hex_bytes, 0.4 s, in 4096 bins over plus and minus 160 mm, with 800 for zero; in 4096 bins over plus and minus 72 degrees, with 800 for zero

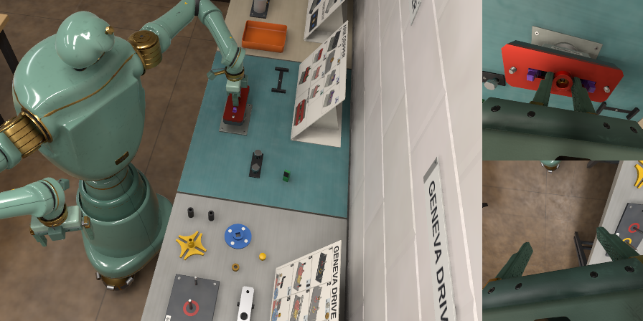R -410 1129 536, 0 100 0, 98 0 18, 110. L 34 1295 1198, 9 100 -1, 16 0 99, 32. Base. Camera 1407, 3 82 58, 100 -4 0

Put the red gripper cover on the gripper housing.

8008008008008008000008067FD80F8057FD7F49EE800800800
